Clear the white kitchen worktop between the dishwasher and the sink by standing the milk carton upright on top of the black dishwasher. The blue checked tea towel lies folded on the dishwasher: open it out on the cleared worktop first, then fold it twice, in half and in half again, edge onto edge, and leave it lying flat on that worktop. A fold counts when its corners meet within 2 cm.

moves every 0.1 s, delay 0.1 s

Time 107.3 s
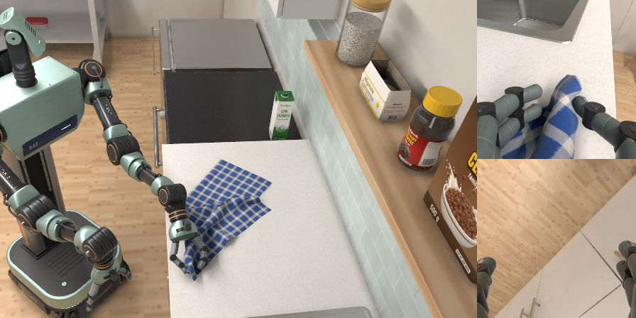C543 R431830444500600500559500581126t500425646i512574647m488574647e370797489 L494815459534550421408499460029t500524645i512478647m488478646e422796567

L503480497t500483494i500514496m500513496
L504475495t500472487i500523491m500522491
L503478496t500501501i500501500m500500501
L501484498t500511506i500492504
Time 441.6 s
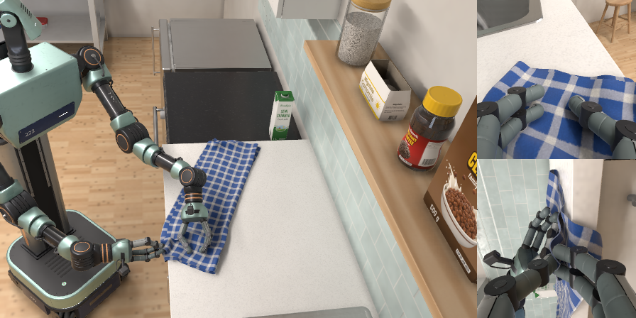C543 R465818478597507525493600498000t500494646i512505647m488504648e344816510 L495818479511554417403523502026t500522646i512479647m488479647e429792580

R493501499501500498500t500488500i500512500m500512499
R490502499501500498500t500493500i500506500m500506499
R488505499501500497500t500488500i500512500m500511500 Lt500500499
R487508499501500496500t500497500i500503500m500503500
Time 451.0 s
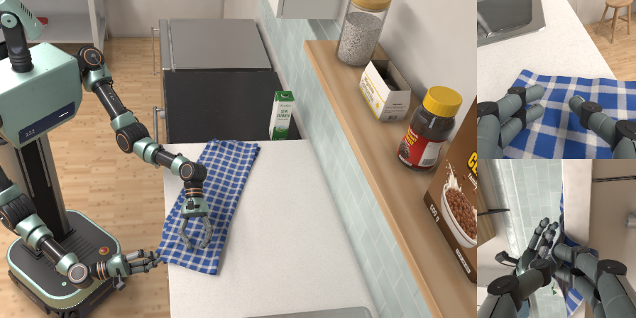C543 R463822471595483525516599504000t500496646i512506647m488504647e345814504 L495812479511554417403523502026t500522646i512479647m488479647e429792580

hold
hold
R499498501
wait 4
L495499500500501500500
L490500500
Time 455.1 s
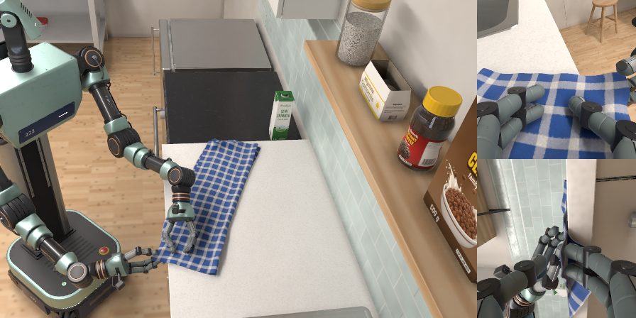C543 R462821471595483525516599504020t500481645i512517646m488518646e344814504 L482818478505554416403523509026t500522646i512479647m488479647e421799580

hold
R499499501t500497500i500504500m500503500
R498500501i500503500
R497501501t500495500i500505500m500505500
R496502500
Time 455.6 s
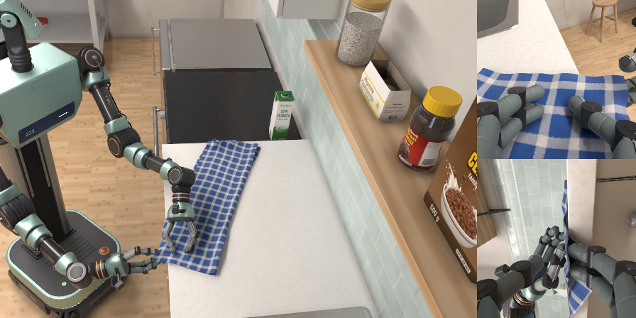C543 R462821471595483525516599504027t500477646i512521646m488521646e344814504 L482818478505554416403523509026t500522646i512479647m488479647e421799580

R494504500t500495500i500505500m500505500
R494504500
R494504500t500495500i500506500m500505500
R495504500m500504500
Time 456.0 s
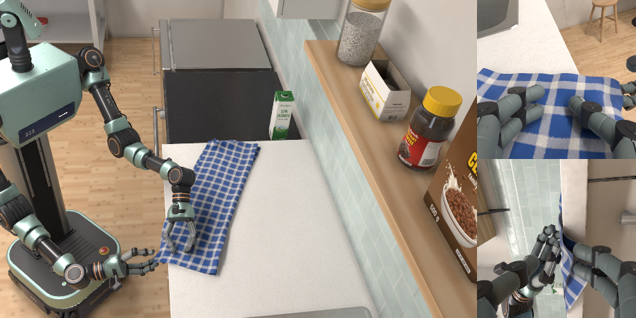C543 R460823471595483525516599504037t500472646i512526646m488526646e342815504 L482818478505554416403523509026t500522646i512479647m488479647e421799580

R496505501t500495500i500506500m500506500
R497505502t500496500 Lt500503500
R497505502t500494500i500505500m500506500
R498506502t500496500i500504500
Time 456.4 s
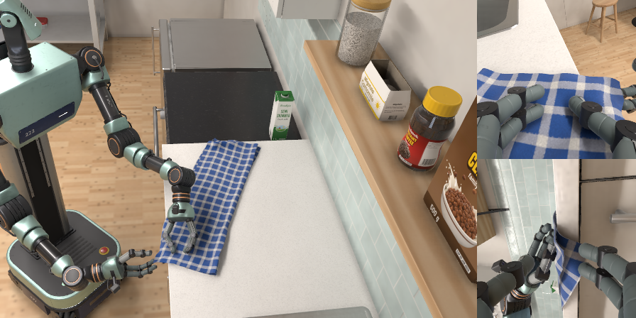C543 R458825471595483525516599504048t500467646i512532646m488532646e341815504 L482818478505554416403523509026t500522646i512479647m488479647e421799580

R498506502t500495500i500505500m500505500
R498505502
R498505502 Lt500502501
R499503501
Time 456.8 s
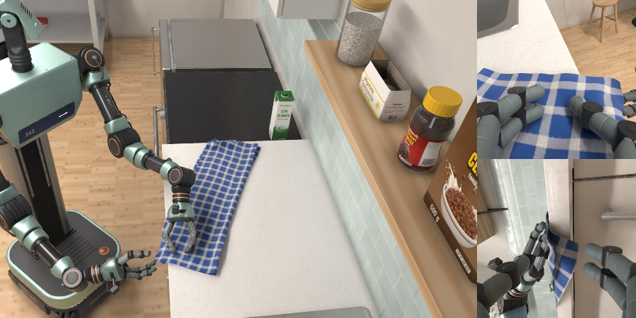C543 R457828471595483525516599504058t500462646i512537646m488537646e341815504 L482818478505554416403523509026t500522645i512479647m488479647e421799580

R500501501
hold
R499499501
hold
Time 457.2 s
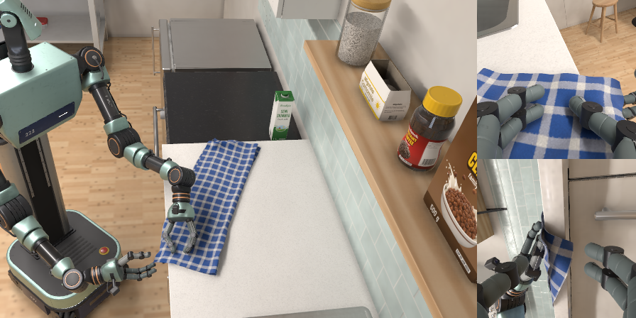C543 R457829471595483525516599504060t500461646i512538646m488538646e342815504 L482818478505554416403523509026t500522645i512479647m488479647e421799580

hold
R503498502
R506498503
R510497504
R513497504
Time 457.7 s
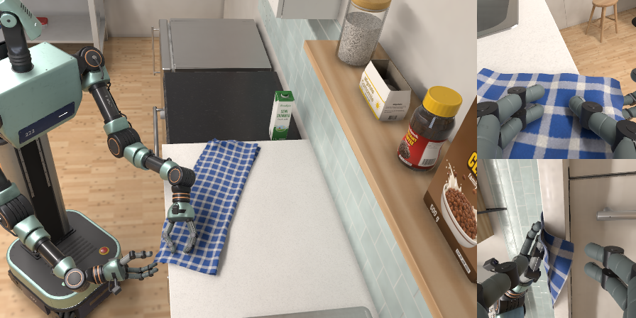C543 R459829472595483525516599504060t500461646i512538646m488538646e343815504 L482818478505554416403523509026t500522645i512479647m488479647e421799580

R513497504
R512497504
R510497504500500500500
R508496503
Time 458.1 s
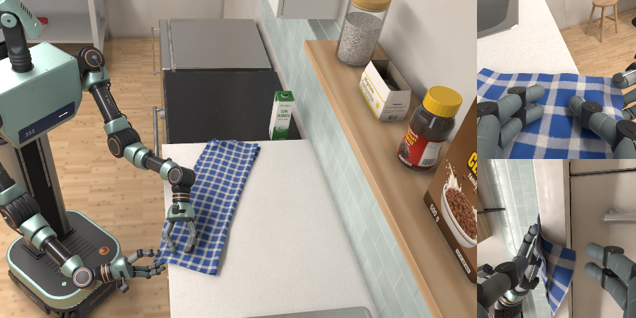C543 R465828473595483525517599504060t500461646i512538646m488538646e348812504 L482818478505554416403523509026t500522645i512479647m488479647e421799580

R506495502
R504494502t500501500m500499500
R502493502t500504499i500497500m500497500
R499492502t500503500
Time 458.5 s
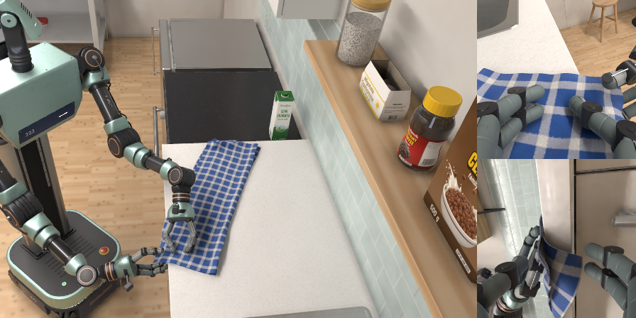C543 R468827474595483525517599504059t500461646i512538646m488538646e351810504 L482818478505554416403523509026t500522645i512479647m488479647e421799580

R497492501t500505500i500496500m500496500
R496493500t500503500
R495494500t500503500i500498500
R494494500t500508498i500493499m500494499
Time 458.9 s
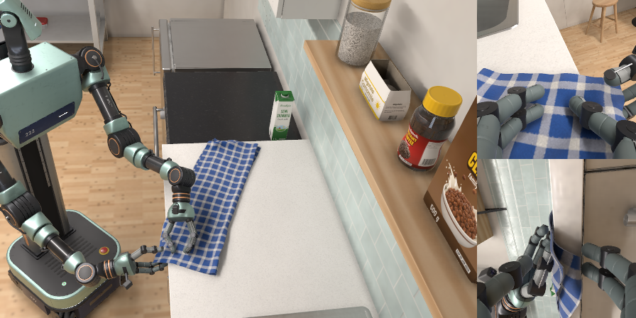C543 R467824474595483525516599504051t500466645i512534646m488534646e349812505 L482818478505554416403523509026t500522645i512479647m488479647e421799580

R495494500t500505500i500495500m500495500
R496494500t500504500i500492500m500492500 Lt500501501
R496494501t500503501i500496501m500496501
R496494501t500504500i500496500m500496500
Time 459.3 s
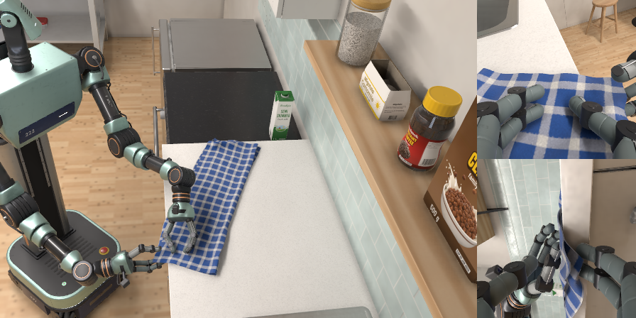C543 R465822474595483525516599504039t500472645i512528646m488528646e347813505 L482818478505554416403523509026t500522646i512479647m488479647e421799580

R496495500t500504500i500496500m500496500
R497497500
Rt500508498i500493498m500493498
R500501501t500504500i500495500m500495500 Lt500502500
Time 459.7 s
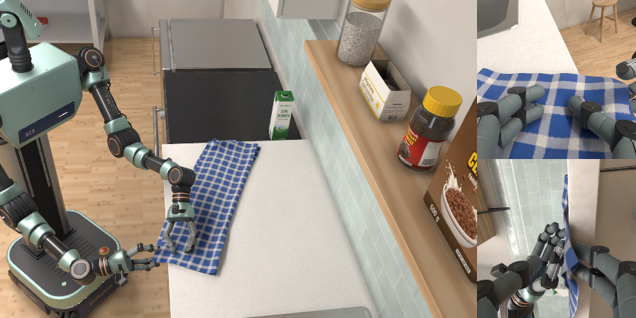C543 R464820474595483525517599504030t500476645i512523646m488523646e345814506 L482818478505554416403523509026t500522646i512479647m488479647e421799580

R500502501t500503501
R500501501t500502501i500497501m500497501
R500501501t500503501i500496501m500496501
R500502501t500505500i500496500m500495500
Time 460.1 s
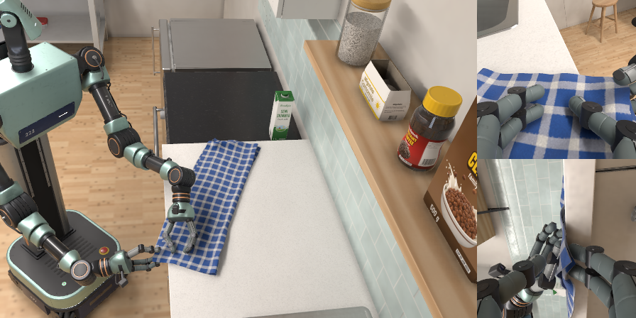C543 R464821474595483525517599504021t500481645i512519646m488519647e346814506 L482818478505554416403523509026t500522645i512479647m488479647e421799580

R500502501t500505500i500495500m500495500
R500502501t500505500i500494500m500494500
R500501501t500505500m500495500
R500501501t500505500i500495500m500495500
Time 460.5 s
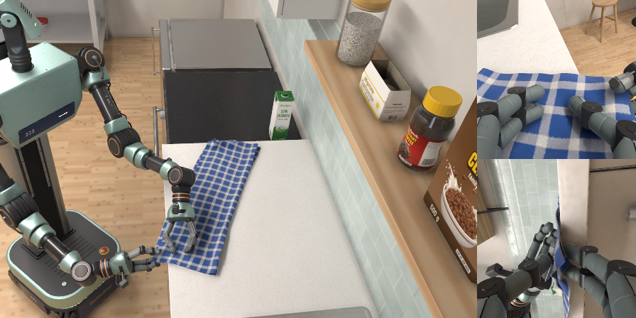C543 R464823474595483525517599504009t500486645i512513647m488513647e346814506 L482818478505554416403523509026t500522645i512479647m488479647e421799580

Rt500505500i500494500m500494500
Rt500505500i500494500m500495500
Rt500505500i500494500m500494500
Rt500506499i500494499m500494499
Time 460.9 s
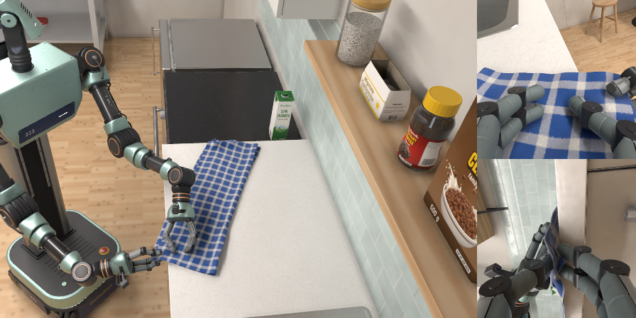C543 R464823474595483525517599504000t500491646i512508647m488508647e346814506 L482818478505554416403523509026t500522645i512479647m488479647e421799580

Rt500502499i500492499m500492499
Rt500507497i500493497m500493497
Rt500514493i500488494m500488494 Lt500505501i500497500m500497500
Rt500521490i500484492m500484492 L499497501t500506501
Rt500521489i500484492m500484492 L499493501t500507501i500496500m500496500
